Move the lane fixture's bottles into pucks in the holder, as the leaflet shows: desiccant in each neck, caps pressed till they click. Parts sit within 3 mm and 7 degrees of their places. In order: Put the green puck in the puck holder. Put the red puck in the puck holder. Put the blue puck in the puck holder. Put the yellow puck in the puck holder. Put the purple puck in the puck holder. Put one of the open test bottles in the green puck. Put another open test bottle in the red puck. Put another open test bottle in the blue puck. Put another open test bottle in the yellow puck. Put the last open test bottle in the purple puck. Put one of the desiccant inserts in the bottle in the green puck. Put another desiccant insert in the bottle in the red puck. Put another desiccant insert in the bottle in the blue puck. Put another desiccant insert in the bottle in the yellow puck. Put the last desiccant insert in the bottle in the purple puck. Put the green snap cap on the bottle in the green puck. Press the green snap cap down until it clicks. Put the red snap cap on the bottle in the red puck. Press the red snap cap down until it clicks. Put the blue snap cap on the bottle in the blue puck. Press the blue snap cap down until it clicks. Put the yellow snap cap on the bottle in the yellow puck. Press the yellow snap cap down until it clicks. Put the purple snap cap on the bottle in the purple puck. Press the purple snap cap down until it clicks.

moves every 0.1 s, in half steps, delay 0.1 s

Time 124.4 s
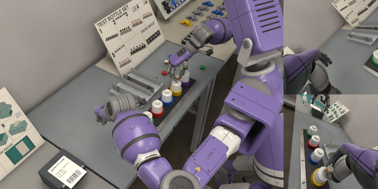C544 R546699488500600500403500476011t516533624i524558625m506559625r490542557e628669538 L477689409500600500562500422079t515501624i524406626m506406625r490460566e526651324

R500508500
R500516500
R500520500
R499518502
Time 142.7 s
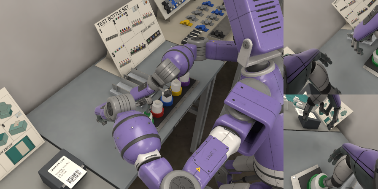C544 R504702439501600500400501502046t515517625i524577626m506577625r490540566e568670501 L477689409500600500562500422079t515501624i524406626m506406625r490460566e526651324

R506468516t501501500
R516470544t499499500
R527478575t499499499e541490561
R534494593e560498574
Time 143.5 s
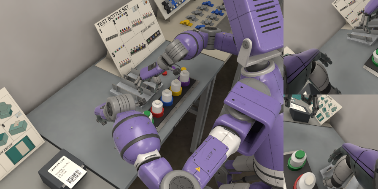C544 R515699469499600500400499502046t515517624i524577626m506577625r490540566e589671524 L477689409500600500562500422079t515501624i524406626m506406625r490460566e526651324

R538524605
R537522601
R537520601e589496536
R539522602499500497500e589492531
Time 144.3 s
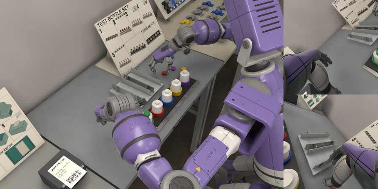C544 R531709514500600500400500502046t515517624i524577626m506577625r490540566e626671537 L477689409500600500562500422079t515501624i524406626m506406625r490460566e526651324

R531550581
R520548550
R509538525
R501522507
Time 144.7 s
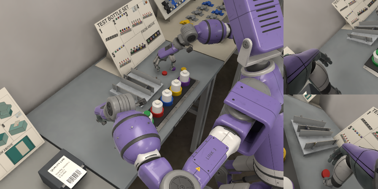C544 R536719526500600500400500502046t515517624i524577626m506577625r490540566e634673537 L477689409500600500562500422079t515501624i524406626m506406625r490460566e526651324

hold
hold
hold
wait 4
R500516500t500505500i500493499m500494500
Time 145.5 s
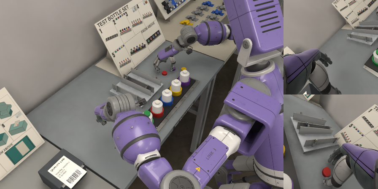C544 R536719526500600500400500502046t515517624i524577626m506577625r490540566e634673537 L477689409500600500562500422079t515501624i524406626m506406625r490460566e526651324

R500530500t500511500i500487499m500489500
R501524498t500511500i500487500m500488500
Rt500510500i500488500m500488500
Rt500509500i499495500m500489500
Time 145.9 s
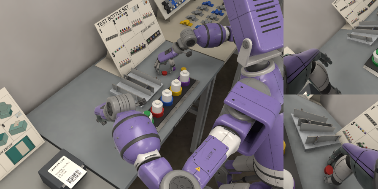C544 R536723526500600500400500502024t515527624i524565626m506566625r490540566e634675537 L477689409500600500562500422079t515501624i524406626m506406625r490460566e526651324

Rt500499500i499499500m500499500
Rt501507498i499497499m500498498r500500499
Rt501515495i499493497m500495496r500500497
Rt502519494i499492497m500492496
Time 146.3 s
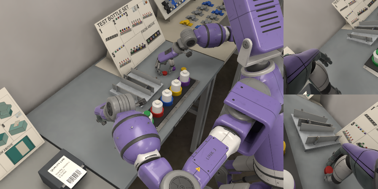C544 R536723526500600500400500502021t515527625i524562626m506564626r490540565e634675537 L477689409500600500562500422079t515501624i524406626m506406625r490460566e526651324

R499500502r500500497
R500488500t501518495i498490498m500491497r500500497
R500474496
R495454481i498490497r500500497
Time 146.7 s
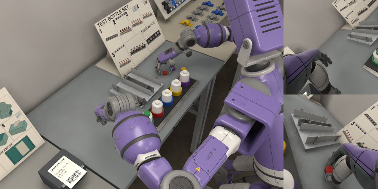C544 R536722526500600500400500502019t515528624i524562626m506564625r490540561e634674537 L477689409500600500562500422079t515501624i524406626m506406625r490460566e526651324

R492438462
R486436435m499490496r500501497
R482442414e455484503
R481454403
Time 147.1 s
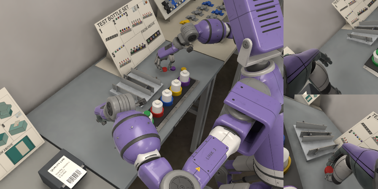C544 R534710515500600500400500502019t514528624i524561626m506563625r490541557e627671538 L477689409500600500562500422079t515501624i524406626m506406625r490460566e526651324

R482464401t503519494i499491497r500501499
R481470398
R478470393
R478472393m500491497r500501499
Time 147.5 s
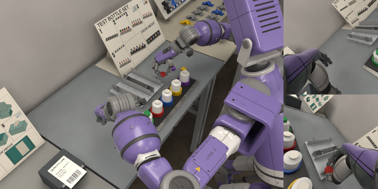C544 R530702494500600500400500502019t515528624i524561626m505563625r490542556e612671535 L477689409500600500562500422079t515501624i524406626m506406625r490460566e526651324

R480472394
R479474395e408488461
R481480398e410486455
R481494403e417494449
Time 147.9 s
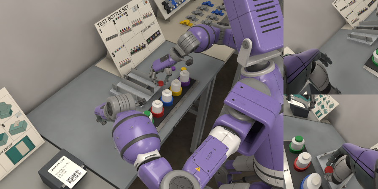C544 R525696471500600500400500502019t515528624i524562626m506563626r490543555e592669526 L477689409500600500562500422079t515501624i524406626m506406625r490460566e526651324

R484510415e434504450
R489520443499500502500
R496526474
R499518493
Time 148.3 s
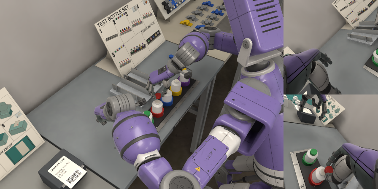C544 R523698455500600500400500502019t515528624i524562626m506563626r490543555e583671519 L477689409500600500562500422079t515501624i524406626m506406625r490460566e526651324

hold
hold
R500500500
R500502500
R500510500
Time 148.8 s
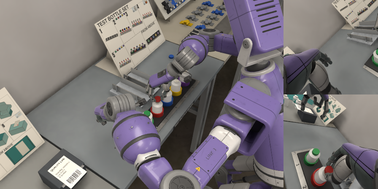C544 R522700455500600500400500502019t515528624i524562626m506563626r490543555e583672519 L477689409500600500562500422079t515501624i524406626m506406625r490460566e526651324

R500518500
R498518499
R498516499
R500510500
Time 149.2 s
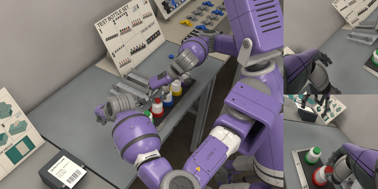C544 R522703455500600500400500502019t515528624i524562626m506563626r490543555e584674518 L477689409500600500562500422079t515501624i524406626m506406625r490460566e526651324

hold
hold
hold
R500502500t501509498i499495499m500495498
R500504500t500499500i500499500m500499500
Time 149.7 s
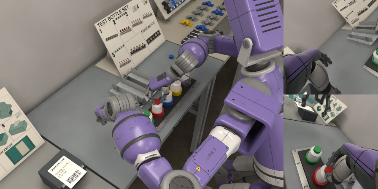C544 R522704455500600500400500502019t515528624i524562626m506563626r490543555e584674519 L477689409500600500562500422079t515501624i524406626m506406625r490460566e526651324

Ri500501500m500501500
Rt500499500i500502500m500502500
Rt500499500i500503500m500503500
R500498500t500498500i500503500m500503500
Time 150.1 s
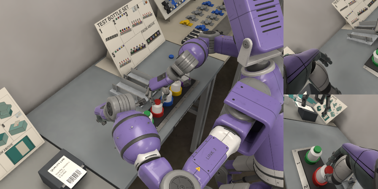C544 R522705455500600500400500502023t515526624i525564626m506565626r490543555e584674519 L477689409500600500562500422079t515501624i524406626m506406625r490460566e526651324

R500484500t500492500i500510500m500509500r500499504
R498472499t500490500i499513500m500511500r500497506
R482478501t500493500i499510499r500497507
R469490502m501504499r500499506
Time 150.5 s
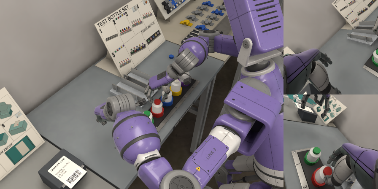C544 R522701455500600500400500502042t515518624i524575626m506575626r490540560e583672518 L477689409500600500562500422079t515501624i524406626m506406625r490460566e526651324

R464502502
R471510503r500501503
R484518502
R496520500r500500501
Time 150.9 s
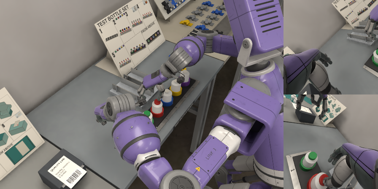C544 R515702455500600500400500502046t515516624i524578625m507577625r490540566e581672516 L477689409500600500562500422079t515501624i524406626m506406625r490460566e526651324

R502524501
R502526501
R499526502t501502500
R501526503t501502501
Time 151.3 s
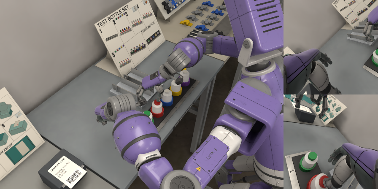C544 R515703455500600499400500502048t514515624i524578625m507577625r490540566e581673516 L478689409500600500562500422079t515501624i524406626m506406625r490460566e526651324

Rt501503501
hold
R501522503t502503501
R501508503e504498506
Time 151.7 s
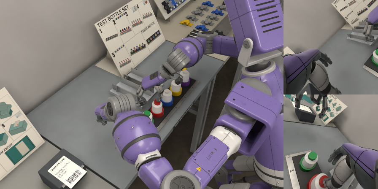C544 R515703455501600499400501502047t514515624i524578625m507577625r490540566e581673516 L478689409500600500562500422079t515501624i524406626m506406625r490460566e526651324

R501490503t502503501
R502476505
R505468513t500501500
R513470540t499499499
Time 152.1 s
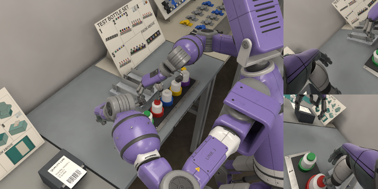C544 R516699457500600500400500502044t516518625i524578625m507577625r490540566e581670517 L477689409500600500562500422079t515501624i524406626m506406625r490460566e526651324

R520476570
R528490588500500500500
R532504598t500499500
R532514603e590500549
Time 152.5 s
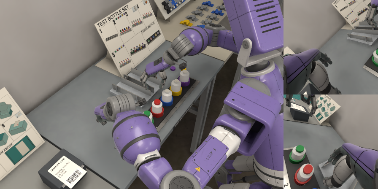C544 R521696474500600500400500502046t515517624i524578625m507577625r490540566e595669528 L477689409500600500562500422079t515501624i524406626m506406625r490460566e526651324

R531516600e589498542
R531518600e589498536
R532518603
R532518603
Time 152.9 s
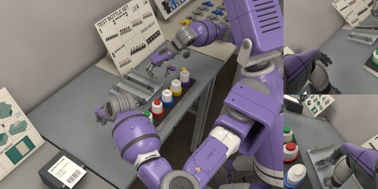C544 R528700496500600500400500502046t515516624i524578625m507577625r490540566e614669536 L477689409500600500562500422079t515501624i524406626m506406625r490460566e526651324

R532518603
R532518598
R531518600
R530518602
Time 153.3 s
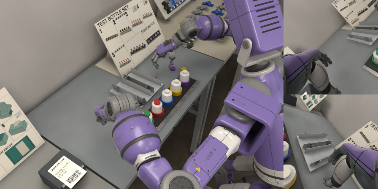C544 R534704518500600500400500502046t515516624i524578625m507577625r490540566e630669538 L477689409500600500562500422079t515501624i524406626m506406625r490460566e526651324

R531516600
R533518601e543488501
R532518603
R529520600
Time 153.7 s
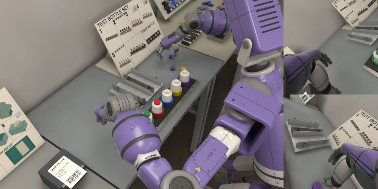C544 R541707540500600500400500502046t515516624i524578625m507577625r490540566e639667538 L477689409500600500562500422079t515501624i524406626m506406625r490460566e526651324

R532528598
R529538589
R523546577
R513544547
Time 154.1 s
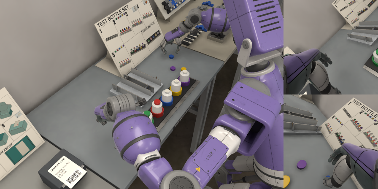C544 R547715559500600499400500502046t515516624i524578625m507577625r490540566e641669538 L477689409500600500562500422079t515501624i524406626m506406625r490460566e526651324

R507534520
R504520506
hold
hold
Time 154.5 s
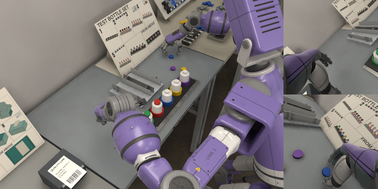C544 R548719562500600500400500502046t515516624i524578625m507577625r490540566e641670537 L477689409500600500562500422079t515501624i524406626m506406625r490460566e526651324

hold
R498516499t500505500i500495500m500495500
R498530499501500498500t500511500i500489500m500489500
R498526499t500511500i500489500m500489500
Rt500510500i500489500m500488500
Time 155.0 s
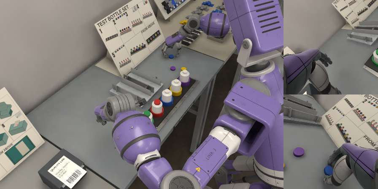C544 R548724562500600500400500502028t515525624i524568625m507568625r490540566e640672537 L477689409500600500562500422079t515501624i524406626m506406625r490460566e526651324

Rt500510500i500489500m500489500
Rt500506500i500496500m499500500
Rt500507498i499500499m499499498r500500499
Rt501514495i499498498m499496497r500500497
